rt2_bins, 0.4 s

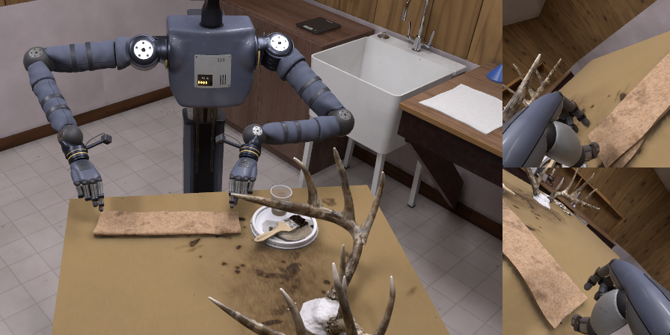R 515 -374 980, 37 14 -92, 86 33 39, 27, tips 15 18 124, 15 76 126, 6 44 74, -10 40 66, -21 39 60. L 546 21 988, 40 -16 -90, -83 34 -43, 16, tips 15 -25 124, 15 -69 125, 6 -43 74, -10 -40 66, -21 -39 59. Camera 1939 -231 2068, -81 17 -56, 17 98 6

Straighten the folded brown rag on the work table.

0 130 127 135 124 135 146 181 128 128 128 128 128 128 128 128 128 128 128 128 128 128 128 121 136 151 130 133 121 213 128 128 128 128 128 128 128 128 128 128 128 128 128 128 128
